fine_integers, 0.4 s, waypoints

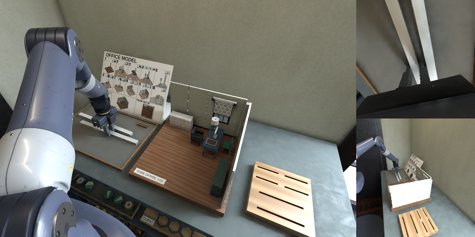R 539 322 23, 0 0 -100, 100 -5 0, 19. Base. Camera 60 -215 660, 71 28 -65, 37 -93 1
53891,32196,2299,22716,21685,-48,1921,0,0,0

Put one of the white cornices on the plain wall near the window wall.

53777,32187,4545,22712,21678,-35,1089,3,-17,-1
